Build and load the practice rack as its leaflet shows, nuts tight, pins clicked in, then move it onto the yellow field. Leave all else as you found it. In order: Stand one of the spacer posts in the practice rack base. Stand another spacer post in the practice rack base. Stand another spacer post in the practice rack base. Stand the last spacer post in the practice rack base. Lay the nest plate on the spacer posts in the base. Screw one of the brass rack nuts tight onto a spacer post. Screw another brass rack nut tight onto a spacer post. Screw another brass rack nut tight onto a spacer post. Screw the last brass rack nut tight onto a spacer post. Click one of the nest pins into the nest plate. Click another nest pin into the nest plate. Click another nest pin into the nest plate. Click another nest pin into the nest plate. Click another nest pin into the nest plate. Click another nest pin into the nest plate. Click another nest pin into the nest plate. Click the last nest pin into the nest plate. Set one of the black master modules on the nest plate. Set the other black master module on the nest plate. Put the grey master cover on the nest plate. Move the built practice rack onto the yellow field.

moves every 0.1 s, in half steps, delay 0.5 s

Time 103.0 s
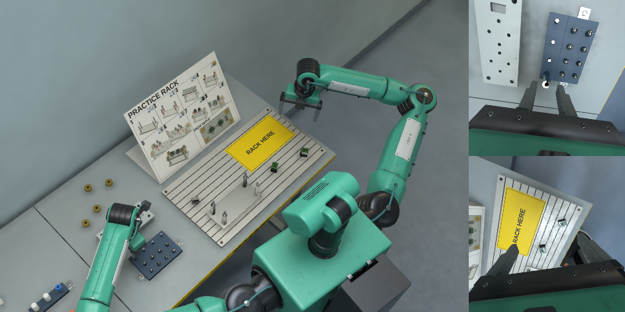C555 R572858543500600500597500475110e662821530 L436888428500600500572500430036e424836336

hold
L501500499500500500477
hold
hold
hold
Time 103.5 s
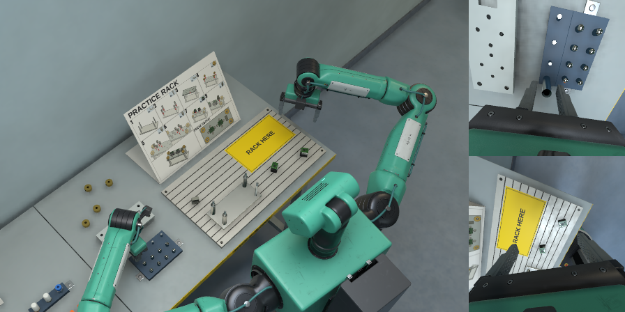C555 R572858543500600500597500475110e662821530 L436894428500600500572500430036e424837335

L501494499
L501474499500500500496
L501450499
L503420500
L504400501
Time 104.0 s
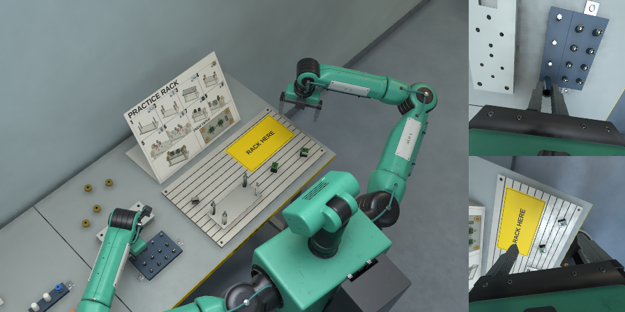C555 R572858543500600500597500475110e662820530 L436894428500600500572500430016e424837335

L513394506
L526402513e494462533
L554432530e491458549
L581464547e489456571
L593488555e490458583
